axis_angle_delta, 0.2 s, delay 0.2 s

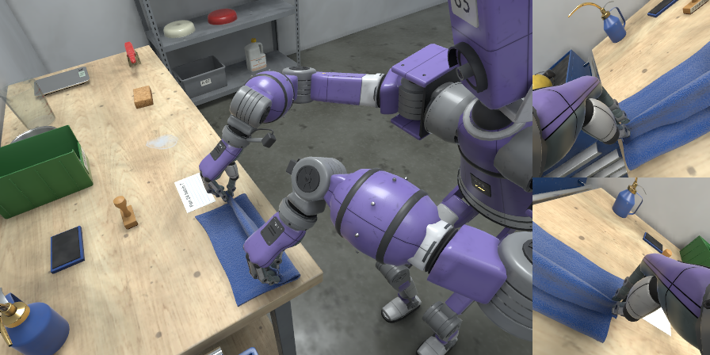R 592 -269 199, 0 1 -100, 100 -3 0, 0, tips 15 36 125, 22 50 126, 5 48 125, -13 47 121. L 597 -41 200, 0 1 -100, -100 3 0, 0, tips 15 -36 125, 21 -50 126, 3 -49 125, -12 -47 122. Camera 715 290 767, -28 -67 -69, -88 47 -10

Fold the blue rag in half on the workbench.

right position: 2.2 -0.1 -1.6; rotation: -0.11 -0.99 -0.11 0.4; thumb: 0.6 4.2 -2.2; index: -0.4 -2.6 -1.4; middle: 0.0 -1.1 -0.6; ring: 0.0 0.0 0.0
left position: 2.3 0.0 -1.6; rotation: -0.37 -0.93 0.02 0.3; thumb: 0.6 -4.2 -2.2; index: -0.3 2.6 -1.4; middle: 0.2 1.2 -0.7; ring: 0.0 0.0 0.0
